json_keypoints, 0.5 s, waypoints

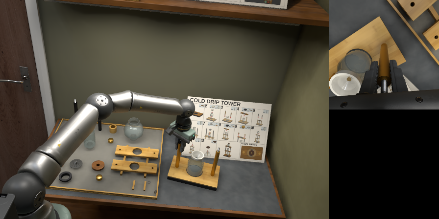R 521 -476 927, 0 0 -100, 62 79 0, 17. Base. Camera -553 -370 1910, 81 -2 -59, 4 -100 8
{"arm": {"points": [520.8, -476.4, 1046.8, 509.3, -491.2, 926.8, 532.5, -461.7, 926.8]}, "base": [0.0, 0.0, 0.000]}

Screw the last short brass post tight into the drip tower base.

{"arm": {"points": [520.7, -476.6, 1046.8, 503.9, -498.0, 926.8, 537.7, -455.2, 926.8]}, "base": [0.0, -0.1, 0.000]}
